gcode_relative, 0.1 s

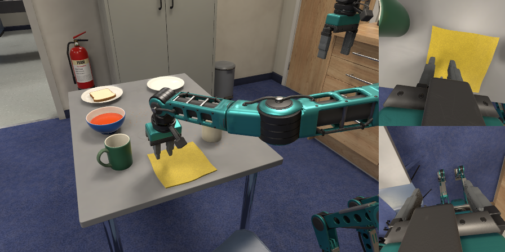R 403 73 1036, 0 0 -100, 0 -100 0, 94. L 424 687 790, 25 -1 -97, 3 -100 1, 30. Camera -240 869 1307, 79 -32 -52, -39 -92 -1

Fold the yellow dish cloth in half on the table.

T2 G91 G1 X-2.0 Y4.6 Z-5.8 A-0.1 B0.9 C0.3 S30.3
